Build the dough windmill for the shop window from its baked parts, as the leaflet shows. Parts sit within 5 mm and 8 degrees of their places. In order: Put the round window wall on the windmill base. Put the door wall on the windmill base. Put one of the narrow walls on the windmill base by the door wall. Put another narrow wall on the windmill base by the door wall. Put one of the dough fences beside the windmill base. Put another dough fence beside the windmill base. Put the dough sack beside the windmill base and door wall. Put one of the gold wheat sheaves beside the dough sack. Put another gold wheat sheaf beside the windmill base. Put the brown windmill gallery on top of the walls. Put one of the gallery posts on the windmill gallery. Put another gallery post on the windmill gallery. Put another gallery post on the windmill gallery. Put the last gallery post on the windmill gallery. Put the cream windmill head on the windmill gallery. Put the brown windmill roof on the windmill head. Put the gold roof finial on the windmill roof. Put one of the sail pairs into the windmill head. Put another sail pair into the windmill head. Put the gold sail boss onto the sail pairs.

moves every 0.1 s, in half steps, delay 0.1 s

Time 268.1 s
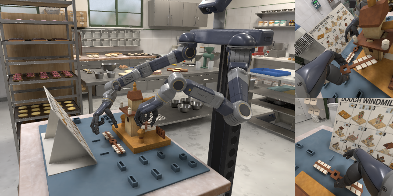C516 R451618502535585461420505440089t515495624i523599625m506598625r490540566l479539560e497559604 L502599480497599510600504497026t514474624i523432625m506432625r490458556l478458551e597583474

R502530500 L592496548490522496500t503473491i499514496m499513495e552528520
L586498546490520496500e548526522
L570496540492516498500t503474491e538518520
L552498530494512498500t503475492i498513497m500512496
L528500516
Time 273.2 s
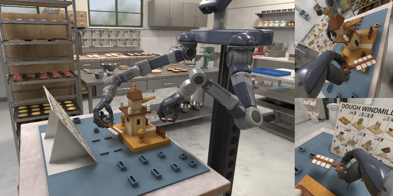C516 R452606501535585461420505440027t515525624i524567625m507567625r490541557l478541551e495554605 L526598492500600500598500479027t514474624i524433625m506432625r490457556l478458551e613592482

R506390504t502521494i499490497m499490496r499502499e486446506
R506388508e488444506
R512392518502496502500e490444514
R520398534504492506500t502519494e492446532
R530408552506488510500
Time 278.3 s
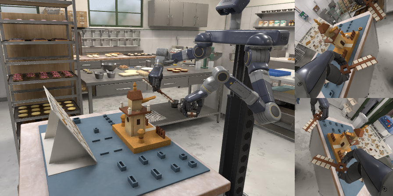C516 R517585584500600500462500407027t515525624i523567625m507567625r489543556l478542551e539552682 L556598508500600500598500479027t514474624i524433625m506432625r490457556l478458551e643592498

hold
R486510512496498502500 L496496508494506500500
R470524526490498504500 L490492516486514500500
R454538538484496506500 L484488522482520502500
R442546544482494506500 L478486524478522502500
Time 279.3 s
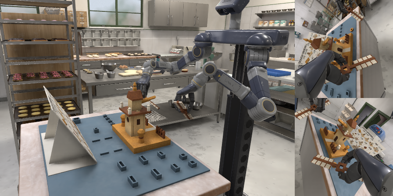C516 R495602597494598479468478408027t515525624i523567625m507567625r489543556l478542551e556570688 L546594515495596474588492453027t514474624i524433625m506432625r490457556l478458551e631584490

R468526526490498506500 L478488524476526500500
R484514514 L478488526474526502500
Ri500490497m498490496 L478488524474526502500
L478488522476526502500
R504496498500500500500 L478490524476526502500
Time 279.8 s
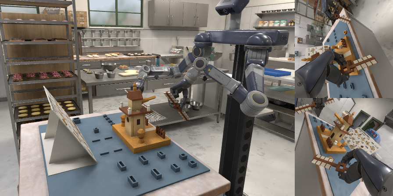C516 R486608602491595471471469409027t515525624i523567625m506567625r489543556l478542551e559576685 L539591521485587454574479436027t514474624i524433625m506432625r490457556l478458551e619576486

Rt502521494 L478490524476526502500
L478488524476526502500
L480488522476526502500
L480488522476526502500
L478490522476526500500e462464502
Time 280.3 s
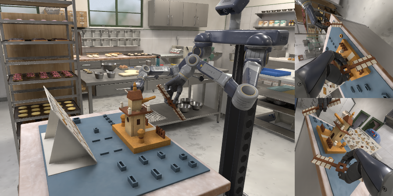C516 R487608602491595471471469409027t515525624i524566625m505567624r489543556l478542551e559576685 L532588527471575440557463427026t514474624i524433625m506432625r490457556l478458551e608568486

L478490522476526500500
L480490522476528502500
L480488522476528502500
L480488520476526502500
L478490520476524502500
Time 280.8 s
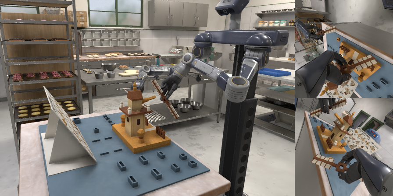C516 R487608602491595471471469409027t515525624i524566625m505567624r489543556l478542551e559576685 L524585533454559434538446425026t514474624i524433625m506432625r490457556l478458551e598559488

L480490520476524502500
L480490516478524502500t503482495i498510497
L476496506486516500500
L476500496492510500500
L486500494t502480495
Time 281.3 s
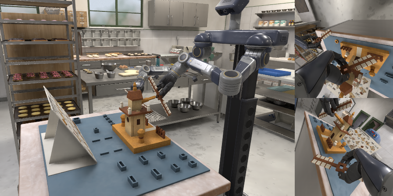C516 R487608602491595471471469409027t515525624i524566625m505567624r489543556l478542551e559576685 L517582538440545434524432431027t515474624i523432625m506433625r490457556l478458551e592553491

L498498496t502480494i499511497
Lm500509497
R504498500 Lt501480494
hold
hold
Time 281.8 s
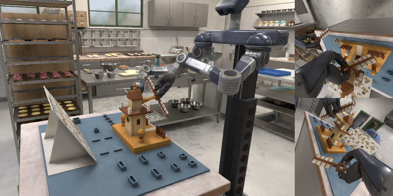C516 R487608602491595471471469409027t515525624i524566625m505567624r489543556l478542551e559576685 L514582537438544435522431432026t515474624i523432625m506433625r490457556l478458551e592553491

R502498498 L504500498
R502500496 L504500496t501481495
hold
R504498496
hold
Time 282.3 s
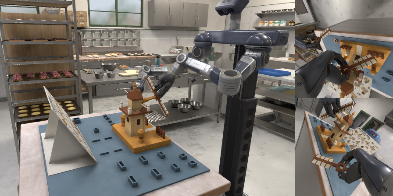C516 R486609602491595471471469409027t515525624i524566625m505567624r489543556l478542551e559576685 L514583536438544435522431432026t515474624i523432625m506433625r490457556l478458551e592553491

hold
R504498500 L502498498498502498500t501482495i499510497m500508497
Rt501521494m500490497 L500498498496504498500
L498498496
L496500494
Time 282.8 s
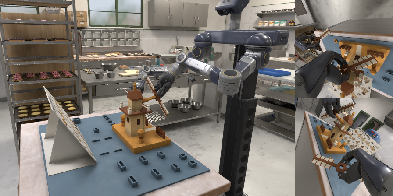C516 R487609602491595471471469409027t515525624i524566625m505567625r489543556l478542551e559576685 L514583536438544435521429432026t515474624i523433625m506433625r490457556l478458551e592552491

L494500492t501481495
L492500494
Rt501519495m500490496 L496500496
hold
hold
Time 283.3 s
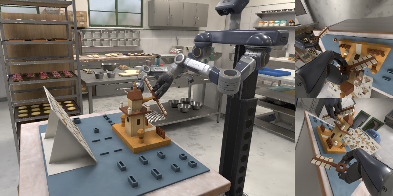C516 R487609602491595471471469409027t514525624i524566625m506567625r489543556l478542551e559576685 L512583535438544435520429432026t514474624i523433625m506432625r490457556l478458551e591552491

L490500492
L478504486
L472504484
L474504484
L480502486
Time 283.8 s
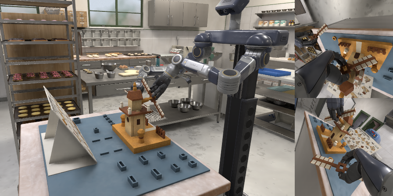C516 R487609602491595471471469409027t514525624i524566625m506567625r489543556l478542551e559576685 L507584533438544435520429432026t514474624i523433625m506432625r490457556l478458551e591552492

L486502490e496492502
Rt503520494 L494500494
hold
hold
hold
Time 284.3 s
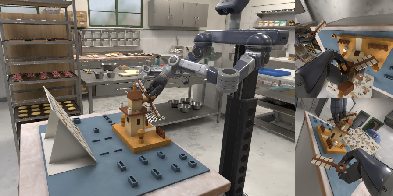C516 R487609602491595471471469409027t515525624i524566625m506567625r489543556l478542551e559576685 L503585530438544435520429432026t514474624i523433625m506432625r490457556l478458551e590551492

Rt502521494i498490497 Lt501491498i500505499m500504499
Lt501500500i500501500m500501500
Lt500501500i500498500m500499500
Lt500502500i500497500m500497500
Lt499503500i500496500m500496500
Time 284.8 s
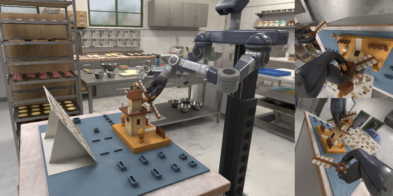C516 R487609602491595471471469409027t515525624i523566625m506567625r489543556l478542551e559576685 L503585530438544435520429432030t515476624i524431625m506431626r490457556l478458551e590551492

Lt500507500i500493500m500493500r500501502l500501501
Li500495500r500503503l501503503
Lr500502506l500501504
Lr500501504l500501503
Ll500499504
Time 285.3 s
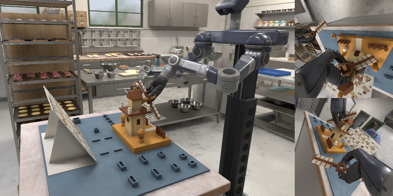C516 R487609602491595471471469409027t515525624i523566625m506567625r489543556l478542551e559576685 L503585530438544435520429432044t515483624i524424625m506423626r490460560l478460554e590551492

R506494492502496502500 Lr500500502l501501504
R512490480508492508500 Lr500500502l501501504
R518486468514488514500 L512494508r500500502
R524482460518484518500 L528484522502500500500r500500502
R528478454520482522500e464468498 L550474536506496498500r500500502
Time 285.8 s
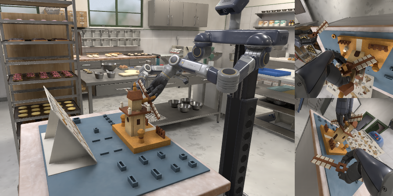C516 R489607597486596477480474405027t515525624i523566625m506567625r489543556l478542551e557574685 L505584532438544435520429432044t515483624i524424625m506423626r490460564l479461559e590551492

R530478450520480522500e458462496 L570472544510492496500r500500502
R530478450520480522500 L580474548514488496500
R528478450520480522500 L584476548516486496500
R528478450520482522500 L586480546518484494500
R530480450522482522500 L586480540520482494500e494506510
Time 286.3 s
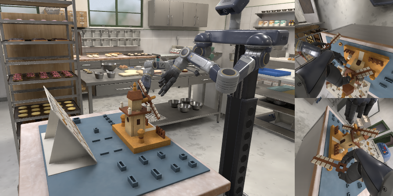C516 R495601584469595491502492400027t515525624i523566625m506567625r489543556l478542551e546565682 L524577544445554436525437426044t515483624i524424625m506423626r490460566l479461559e590552493

R530480450522480522500 L572486518524480494500
R528480450520480522500 L546494484526478494500
R528480450520480522500e450458450 L514506452526478492500
R530480450522480522500 L486516426526478492500
R530480450522480522500 L468522412524480492500
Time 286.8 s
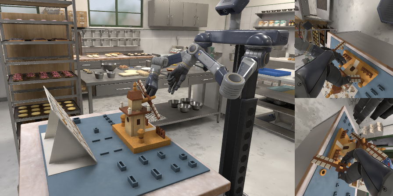C516 R501596571450587503520514403027t515525624i523566625m506567625r489543556l478542551e532555672 L536577542461571441536453419044t515483624i524424625m506423626r490460566l479461559e595557490

R528482452522480520500 L462524408522482494500
R528482454520480520500 L462522408522482496500
R528482454520482522500 L462522408522482496500
R530480454522482522500 L460522408522482494500e522506490
R528480454522480522500 L460522408522482494500e512498492
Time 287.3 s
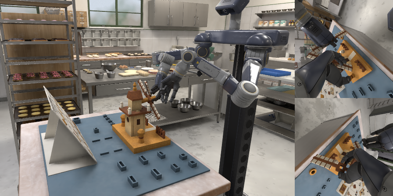C516 R508591558433574509531539413027t515525624i523566625m506567625r489543556l478542551e522545653 L526584517475585453548469418044t515483624i524424625m506423626r490460566l479461559e607565485

R528482454520480522500 L464524410522480496500
R528484454520480522500e492460420 L472528416524480496500
R528482456522480522500 L488532432526478494500
R528480456522480522500 L508534454526478494500
R528482458520482520500 L532538476526478494500
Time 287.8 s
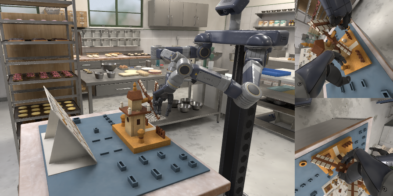C516 R514585545417556508536562430027t515525624i523566625m506567625r489543556l478542551e519534631 L519593495489595471562484424044t515483624i524424625m506423626r490460566l479461559e610566484

R526482460518482520500 L552542498526478494500
R516488464514484516500 L562542514524480494500
R496494470510490510500t501522494i499489497m500489496 L568542524524480494500
R486498482506496506500 L562538526522482494500e556544520
L548530522516486494500
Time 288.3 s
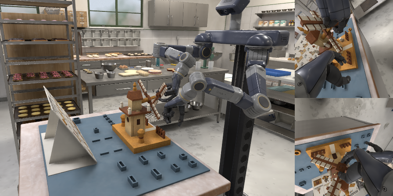C516 R517582535410543504534576445027t515525624i523566625m506567625r489543556l478542551e522529614 L534605497498600494576498435044t515483624i524424625m506423626r490460566l479461559e623579487

R500500502 L532518514510492496500
Rt502521494i499490497m499490496
L504500504
Rt501520495 L500498502500500500500
hold
hold
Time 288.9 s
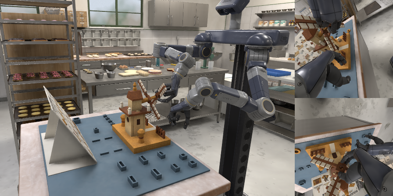C516 R516582534409542503534577445027t515525624i524566625m506567625r489543556l478542551e522528613 L540608499500600500579500439044t515483624i524424625m506423626r490460566l479461559e630584490

hold
R500498506 L500498504
Rt502519494i499491497m500491496
hold
hold
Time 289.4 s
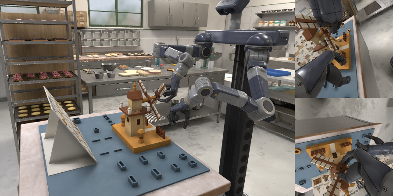C516 R516582535409542503534577445027t515525624i524566625m506567625r489543556l478542551e522528614 L539608500500600500579500439044t515483624i524424625m506423626r490460566l479461559e630584490

R502498504498498498500t502521494i499489497m499489496
R502498504496498498500t502524493i498488497m499488496
R500498504494498498500t502525492i498487496m499487495 L502498504
R498498506494498496500
R498498506496498496500t502524493m500488495
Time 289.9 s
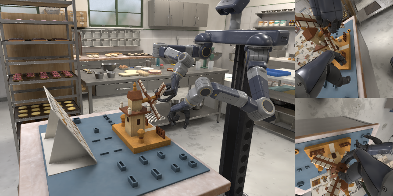C516 R516582535410544501536574443026t515525624i523566625m506567625r489543556l478542551e521529616 L540608500500600500579500439044t515483624i524424625m506423626r490460566l479461559e630584490

R500498504496498498500
R500496504496498498500t502523493i499489496
R500496504496498496500
R496498502t502521494i499490497m499490496
R492500498498500500500
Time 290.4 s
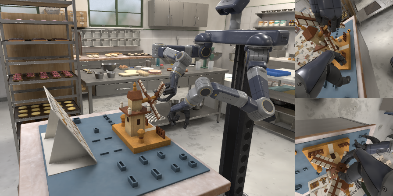C516 R515582535412547497539571441026t515525624i524566624m507567624r489543556l478542551e520530619 L540608500500600500579500439044t515483624i524424625m506423626r490460566l479461559e630584490

R488502496t502522494m499489496
R490502496
R494500498
hold
hold
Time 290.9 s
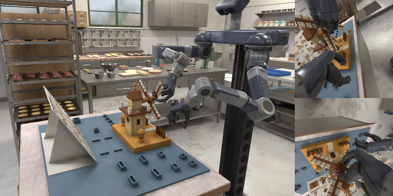C516 R512583534412547497539571441027t515525624i524566625m506567625r489543556l478542551e520531620 L539608500500600500579500439044t515483624i524424625m506423626r490460566l479461559e630584490

hold
R492500498
R482502492
R478504490e502500492
R482502492e502500492
R490500496e500502500
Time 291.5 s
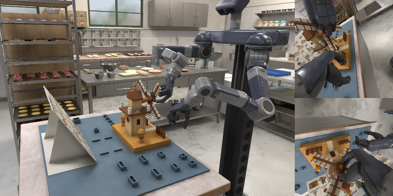C516 R509583532412547497539571441027t515525624i524566625m506567625r489543556l478542551e520531619 L540608500500600500579500439044t515483624i524424625m506423626r490460566l479461559e630584490

hold
hold
hold
Rt502516496i499492498m500492497
Rt501505499i500497499m500497499
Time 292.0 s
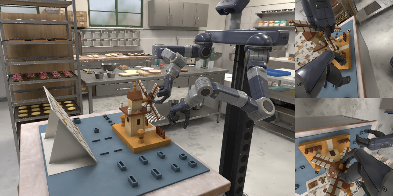C516 R508583531412547497539571441027t515525624i524566625m506567625r489543556l478542551e520531619 L540608500500600500579500439044t515483624i524424625m506423626r490460566l479461559e630584490

Rt500499500i500501500m500501500
Rt499498500i500502500m500502500
Rt499497500i500503500m500503500
Rt500496500i500504500m500504500
Rt500489500i500512500m500513500r500498504l500500503
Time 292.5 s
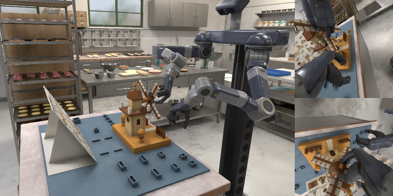C516 R508583531412547497539571441033t515522624i524570625m506570625r489543556l478542551e520531619 L540608500500600500579500439044t515483624i524424625m506423626r490460566l479461559e630584490

Rt500490500i500511501r500499503l500499503
Ri500508501m500510501r500498507l501498506
Ri500503500m500506501r500500504l500499503
Rr500500504l500500503
Ri500501500m500503500r500500502l500500502
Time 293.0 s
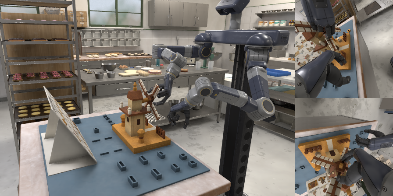C516 R508583531412547497539570441056t515511624i524582625m507583625r490541563l478540557e520531619 L540608500500600500579500439044t515483624i524424625m506423626r490460566l479461559e630584490

Rr500500502
hold
R504496502m499501500r500499501l501500501
R522484504
R538464504498502500500m500499500r500499501
R530434508498504498500m500498500l500499501
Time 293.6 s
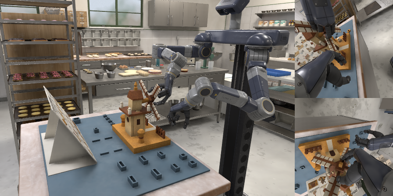C516 R509582531412547497539571441058t515511624i524583626m506585625r490540565l479540559e521530618 L539608500500600500579500439044t515483624i524424625m506423626r490460566l479461559e630584490

R512408510496508494500e502452506
R500396512494510494500
R494394514494510494500
R492396514496510494500
R492396514496510494500e510450504
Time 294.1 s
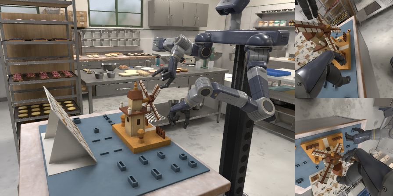C516 R513559534414550501538566435057t515511624i524583626m506583625r490540566l478539560e521519620 L540608500500600500579500439044t515483624i524424625m506423626r490460566l479461559e630584490

R492398516492514492500
R488406520490518488500
R484440526488524486500
R482478532484526484500
R480512534484528482500
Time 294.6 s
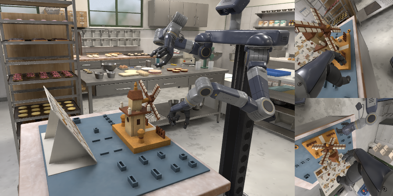C516 R510535538420559509534557425057t515511624i524583626m506583625r490540566l478539560e523509622 L540608500500600500579500439044t515483624i524424625m506423626r490460566l479461559e630584490

R478532534484528482500
R480540532484528484500e488530540
R480542532484528484500e490530540
R482542534484528482500
R482542534484526482500
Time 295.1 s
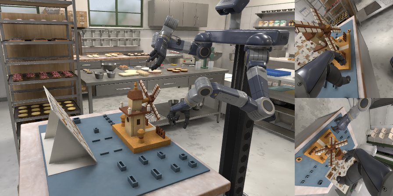C516 R504543547435574518520539410057t515511624i524583626m506583625r490540566l478539560e520516633 L539608500500600500579500439044t515483624i524424625m506423626r490460566l479461559e630584490

R480542534484526482500
R480542534484528482500
R480542534484528482500
R480542534484526482500e502540540
R480542534484526482500e506538542
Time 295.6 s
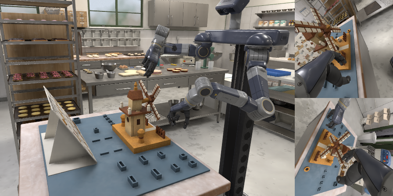C516 R499555556454586520501523403057t515511624i524583626m506583625r490540566l478539560e519528644 L539608500500600500579500439044t515483624i524424625m506423626r490460566l479461559e630584490

R480542534486528482500
R480542534486528482500
R480544534484528484500
R482550534484528484500
R482556534484526482500
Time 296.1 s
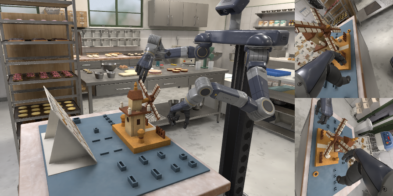C516 R494568565475595516478510403057t515511624i524583626m506583625r490540566l478539560e522540655 L539608500500600500579500439044t515483624i524424625m506423626r490460566l479461559e630584490

R482572534486524484500e526558538
R482588530486524486500e530562532
R486598524488520488500e532566524
R492602518492514490500e532564516
R494602514494510494500e532560510
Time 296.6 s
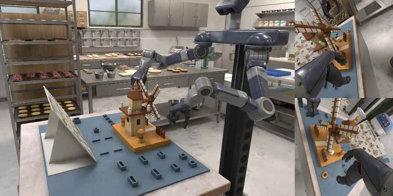C516 R489590573492599507457502410057t515511624i524583626m506583625r490540566l478539560e529557664 L539608500500600500579500439044t515483624i524424625m506423626r490460566l479461559e630584490

R494600514494510494500e532556506
R494598514494510494500e532552502
R496592512494510496500e530546498
R498574512496508496500
R498554508498504498500
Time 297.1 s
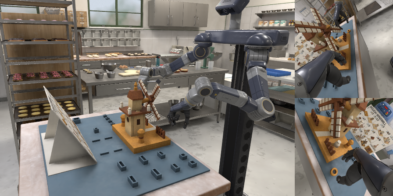C516 R488617576499600501448500414057t515511624i524583626m506583625r490540566l478539560e538572666 L539608500500600500579500439044t515483624i524424625m506423626r490460566l479461559e630584490

R500528504498502500500
hold
hold
hold
hold
hold
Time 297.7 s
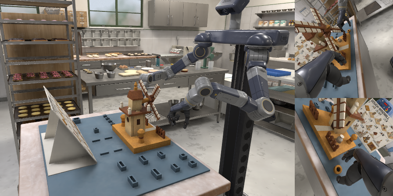C516 R487625577500600500447500415057t515511624i524583626m506583625r490540566l478539560e541575666 L539608500500600500579500439044t515483624i524424625m506423626r490460566l479461559e630584490

hold
R502498498
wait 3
R502518502
R504536504500500498500
R504538502
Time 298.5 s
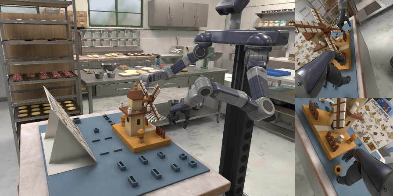C516 R487626577500600500447500415057t515511624i524583626m506583625r490540566l478539560e541576666 L539608500500600500579500439044t515483624i524424625m506423626r490460566l479461559e630584490

R502528500
R502516500
hold
hold
Rt500509500i500492500m501492500
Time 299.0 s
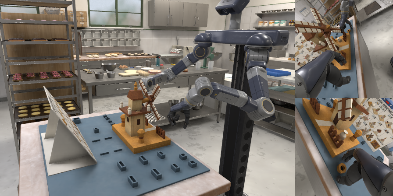C516 R487633577501600500447500415057t515511624i524582626m506583625r490540566l478539560e543578664 L540608500500600500579500439044t515483624i524424625m506423626r490460566l479461559e630584490

Rt500512500i500488500m501488500
Rt500512500i500488500m500488500
Rt500510500i500488500m500490500
Rt502515497i499492498m500493498r500500499l501500499
R502502502t503532489i498483495m499485494r500500497l501500497
